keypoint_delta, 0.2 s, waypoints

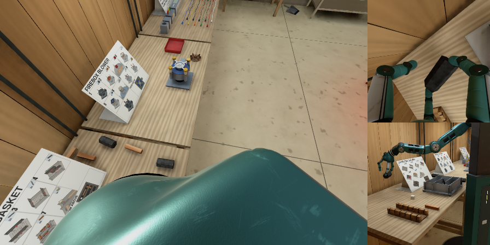R -665 629 -313, -37 93 -8, 91 38 20, 83, tips 0 -37 152, 48 28 153, -49 28 152. Base. Camera 829, 0 86 52, 100 0 0

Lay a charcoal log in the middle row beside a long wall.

R501483500513506503487495497t500500500i486492499m514492499 B500500500
